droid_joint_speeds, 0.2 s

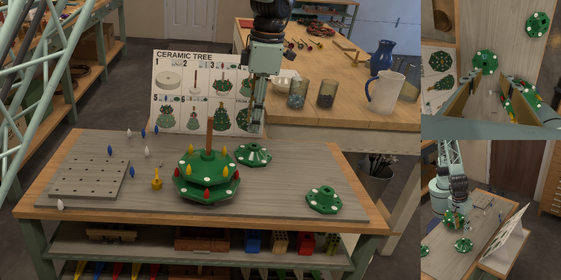R joints 45 29 91 0 61 49, 579 -550 164, -1 1 -100, -100 6 1, 56. Torso joints 5. Camera -282 -390 613, 85 -3 -52, 0 -100 6

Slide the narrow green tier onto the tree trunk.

[-0.02, 0.30, -0.12, -0.02, -0.13, 0.09, 0.68, 0.000]
